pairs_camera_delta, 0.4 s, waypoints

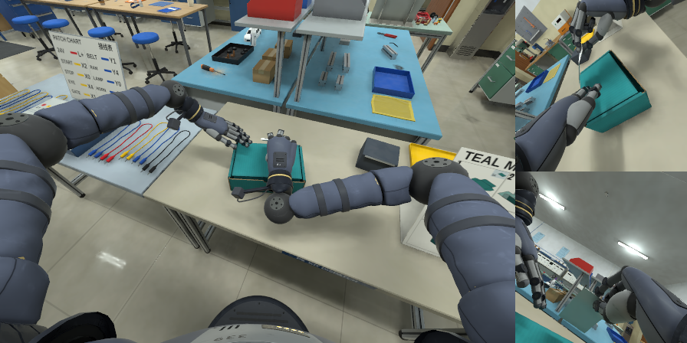R 49 -92 587, 6 -42 90, 2 -90 -43, 0, tips 17 43 123, 25 53 125, 1 50 125, -10 43 56, -22 42 51. L -132 -81 684, 0 64 77, -100 2 -2, 30, tips 55 -104 74, 27 -143 97, 4 -153 102, -17 -145 97, -40 -123 85. Base. Head 2 50. Camera 584, 0 -64 -77

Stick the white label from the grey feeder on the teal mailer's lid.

R: position x=+5 y=+21 z=+20 rotation rx=-0.3 ry=-2.0 rz=-2.1 thumb thumb_x=-3 thumb_y=+15 thumb_z=-6 index index_x=-4 index_y=-9 index_z=-4 middle middle_x=+4 middle_y=-7 middle_z=-4 ring ring_x=+0 ring_y=+0 ring_z=+0 little little_x=+0 little_y=+0 little_z=+0 | L: position x=+2 y=+0 z=+0 grip=+1 thumb thumb_x=+0 thumb_y=+0 thumb_z=+0 index index_x=+0 index_y=+0 index_z=+0 middle middle_x=+0 middle_y=+1 middle_z=+1 ring ring_x=+0 ring_y=+0 ring_z=+0 little little_x=+0 little_y=+0 little_z=+0 | base forward=+0 left=+0 turn_left=+0.0
